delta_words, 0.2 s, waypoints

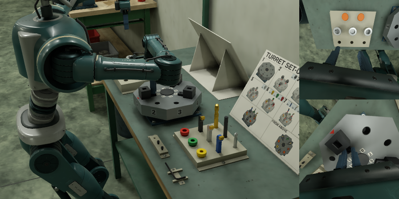R -12 693 1373, 0 100 0, 16 0 99, 14. L -134 516 1723, 0 100 0, 12 0 -99, 54. Base. Camera 798, -2 47 88, 100 4 0

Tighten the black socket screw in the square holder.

R right 0 cw 3 L right 0 B500500500
